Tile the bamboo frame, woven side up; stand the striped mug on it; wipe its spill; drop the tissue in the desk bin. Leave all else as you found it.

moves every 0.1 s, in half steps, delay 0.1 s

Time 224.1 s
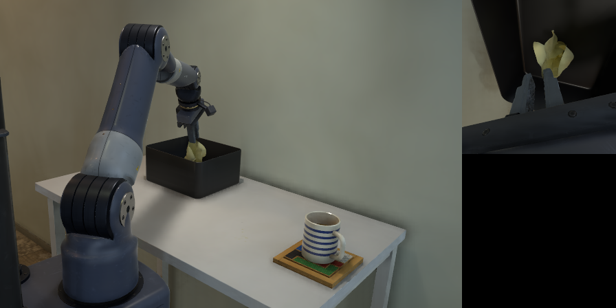C516 R474594603509592539467540415020e453515501

R500498496500500500540
R501498497500500500540
R501498497500500500540
R501498497502500499536
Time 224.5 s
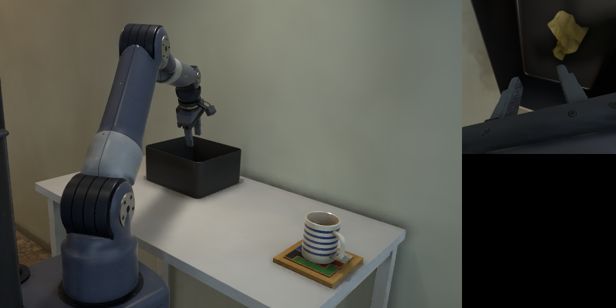C516 R474594603509592539467540414056e453515501

hold
hold
hold
hold
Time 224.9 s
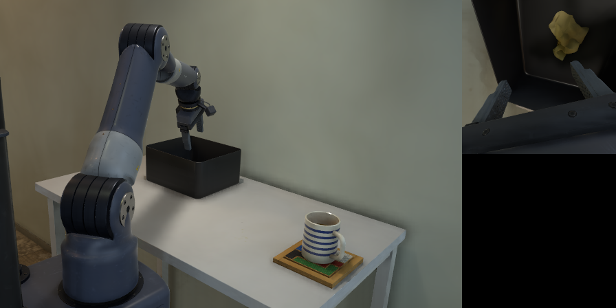C516 R474594603509591540467540415088e453515501

hold
hold
hold
hold
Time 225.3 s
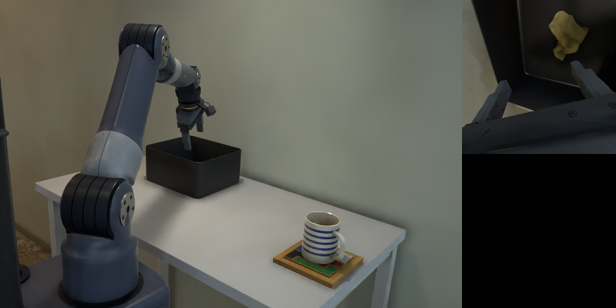C516 R474594603509591540467540415088e453515501

hold
hold
R499486492501500502522
R496470486
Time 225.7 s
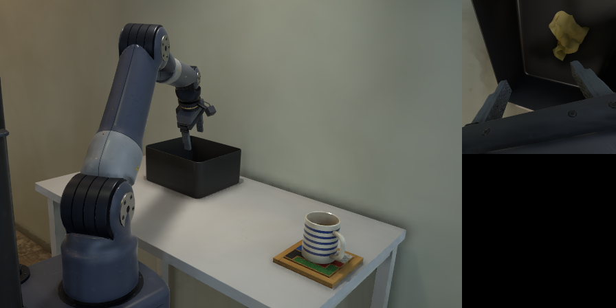C516 R474594603509591540467540415090e453515501

R495454478496500502500
R495444472492500501500
R493434464490500502500
R491430458488500503500
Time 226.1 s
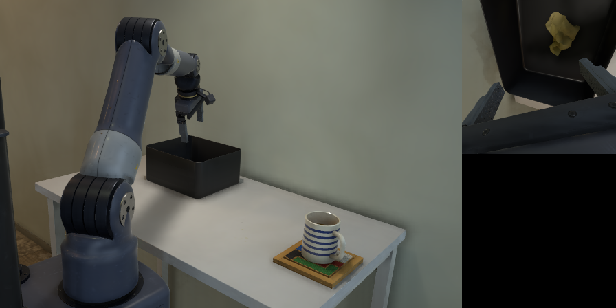C516 R473584599508593536466537413110e452511497

R487440449486500502500
R482450438486500502500
R480466428486500504500
R482480421486500504500
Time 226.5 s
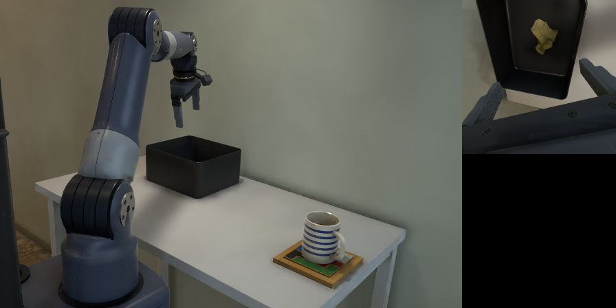C516 R469572587506596527466528410110e450507490

R480490417486500502500
R479494415487500501500
R479496415486500504500
R477496416486500504500
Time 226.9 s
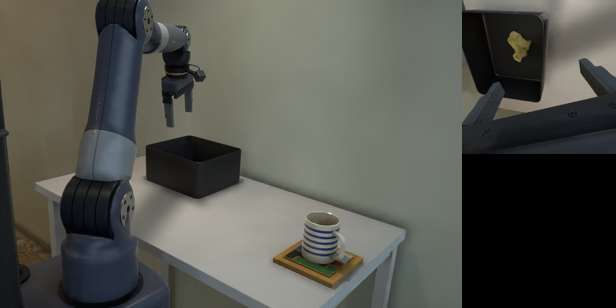C516 R465570570504598518465518408110e447501478

R477496416486500504500
R480494417486500502500
R482494423486500502500
R482496432486500504500
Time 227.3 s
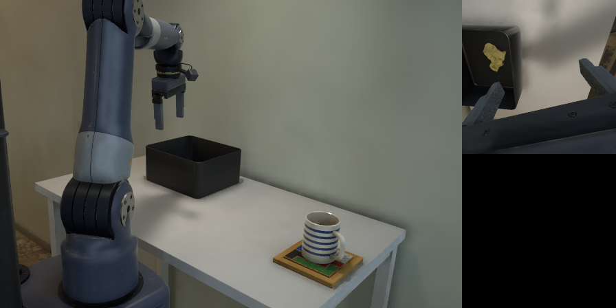C516 R460569552502600508465508407110e445497467

R486496447488500503500
R491496463490500502500
R495498478
hold
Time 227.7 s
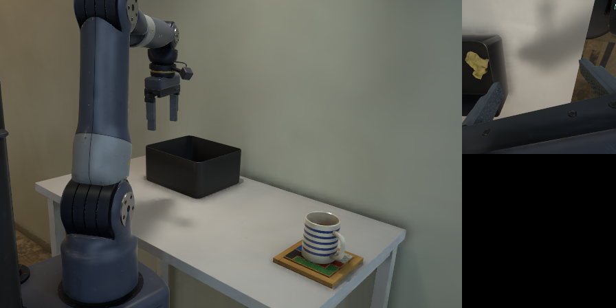C516 R457569542501600500465501406110e444495460

hold
hold
hold
hold
